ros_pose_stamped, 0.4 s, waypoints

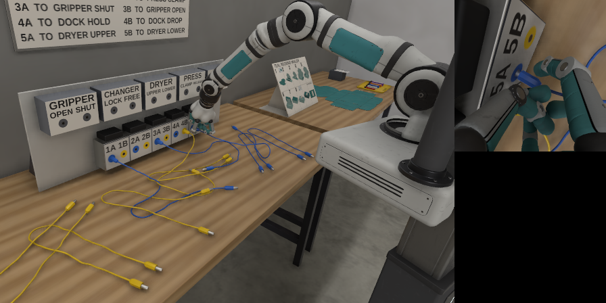R 821 150 67, 48 -4 -88, -84 26 -47, 35, tips 0 29 99, 20 -7 146, 16 22 108, -12 17 147, 14 5 119. Base. Camera -252 791 593, 71 -54 -45, -57 -82 9
pose: {position: {x: 0.8214, y: 0.1496, z: 0.0675}, orientation: {x: -0.585, y: 0.773, z: -0.165, w: 0.184}}
gripper: {position: 0.0349}
thumb: {thumb_x: 0.0000, thumb_y: 0.0286, thumb_z: 0.0986}
index: {index_x: 0.0199, index_y: -0.0066, index_z: 0.1464}
middle: {middle_x: 0.0157, middle_y: 0.0221, middle_z: 0.1080}
ring: {ring_x: -0.0123, ring_y: 0.0166, ring_z: 0.1465}
little: {little_x: 0.0143, little_y: 0.0047, little_z: 0.1187}
base: {forward: 0.0000, left: 0.0000, turn_left: 0.000}

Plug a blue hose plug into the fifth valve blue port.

pose: {position: {x: 0.8025, y: 0.1415, z: 0.0642}, orientation: {x: -0.587, y: 0.761, z: -0.176, w: 0.213}}
gripper: {position: 0.0344}
thumb: {thumb_x: 0.0000, thumb_y: 0.0279, thumb_z: 0.1004}
index: {index_x: 0.0203, index_y: -0.0071, index_z: 0.1463}
middle: {middle_x: 0.0156, middle_y: 0.0222, middle_z: 0.1082}
ring: {ring_x: -0.0130, ring_y: 0.0168, ring_z: 0.1465}
little: {little_x: 0.0156, little_y: 0.0054, little_z: 0.1164}
